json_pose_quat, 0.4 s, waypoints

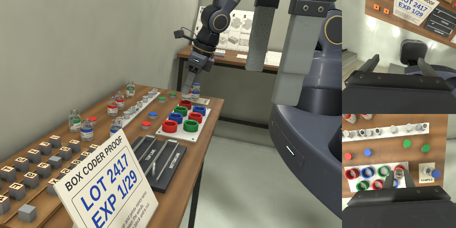R 384 -298 74, 25 -6 -97, -24 -97 0, 28. L 329 292 282, 0 0 -100, 0 -100 0, 110. Camera 425 597 353, 0 -92 -38, -100 -4 9
{"right": {"position": [0.384, -0.298, 0.074], "rotation": [0.017, 0.985, -0.117, 0.127], "gripper": 0.028}, "left": {"position": [0.329, 0.292, 0.282], "rotation": [0.000, -1.000, 0.000, 0.001], "gripper": 0.110}}

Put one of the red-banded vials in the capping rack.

{"right": {"position": [0.383, -0.298, 0.073], "rotation": [0.017, 0.984, -0.117, 0.130], "gripper": 0.025}, "left": {"position": [0.328, 0.292, 0.282], "rotation": [0.000, -1.000, 0.000, 0.000]}}
